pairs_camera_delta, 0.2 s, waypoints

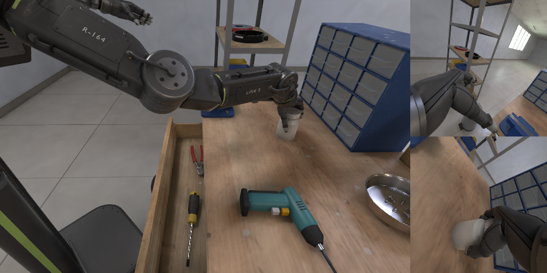R 269 -41 662, 28 86 43, 48 -52 71, 52, tips 13 8 105, 18 73 105, 3 72 105, -11 67 102, -23 68 92. L -226 -429 753, 80 57 17, -27 60 -75, 81, tips 13 10 103, 18 -89 104, 3 -89 105, -11 -90 102, -24 -88 86. Camera 1286, 1 -80 -59

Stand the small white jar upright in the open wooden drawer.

R: position x=-11 y=-19 z=-17 rotation rx=+0.0 ry=+0.4 rz=-0.3 grip=-14 thumb thumb_x=+1 thumb_y=+21 thumb_z=-3 index index_x=-1 index_y=-15 index_z=-1 middle middle_x=+0 middle_y=-7 middle_z=-1 ring ring_x=+0 ring_y=-3 ring_z=+0 little little_x=+0 little_y=+0 little_z=+0 | L: position x=-1 y=+0 z=+0 rotation rx=+0.0 ry=+0.1 rz=-0.1
